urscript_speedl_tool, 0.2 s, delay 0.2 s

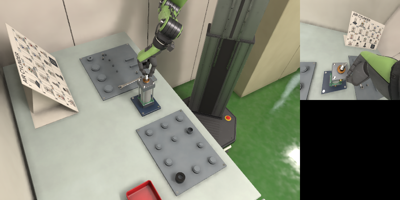R 15 722 744, 12 98 -15, -99 13 4, 0, tips 15 38 124, 16 55 125, 7 44 68, -10 41 60. Base. Camera 881, 2 77 64, 100 -3 0

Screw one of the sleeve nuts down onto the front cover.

speedl(in_tool([0.000, 0.000, 0.000, 0.00, 0.00, 0.00]), a=5)
rq_move(228)
set_thumb([0.000, -0.010, 0.003])
set_index([-0.001, 0.018, 0.000])
set_middle([-0.002, 0.001, 0.006])
set_ring([0.000, -0.001, 0.005])
set_base([0.000, 0.000, 0.00])
